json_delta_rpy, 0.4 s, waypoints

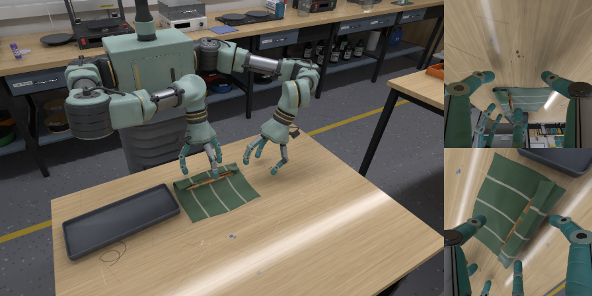R 414 29 49, 35 0 -94, -94 2 -35, 117, tips 0 -67 146, 58 33 147, -57 33 147. L 462 194 44, -1 -42 -91, 88 43 -21, 89, tips 0 53 147, 45 -26 147, -46 -26 147. Base. Camera 1013 -231 628, -70 37 -61, 47 88 0

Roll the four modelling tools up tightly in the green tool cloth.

{"right": {"position": {"x": 1.5, "y": -0.1, "z": -7.8}, "rotation": {"roll": -0.2, "pitch": -4.4, "yaw": 0.0}, "grip": 0.83, "thumb": {"thumb_x": 0.0, "thumb_y": -0.6, "thumb_z": 0.7}, "index": {"index_x": 0.3, "index_y": 0.2, "index_z": -0.1}, "middle": {"middle_x": -0.3, "middle_y": 0.2, "middle_z": -0.1}}, "left": {"position": {"x": 0.0, "y": -0.1, "z": 0.0}, "thumb": {"thumb_x": 0.0, "thumb_y": 0.2, "thumb_z": 0.0}, "index": {"index_x": 0.0, "index_y": -0.1, "index_z": -0.2}, "middle": {"middle_x": -0.3, "middle_y": -0.2, "middle_z": 0.0}}, "base": {"forward": 0.0, "left": 0.1, "turn_left": 0.0}}
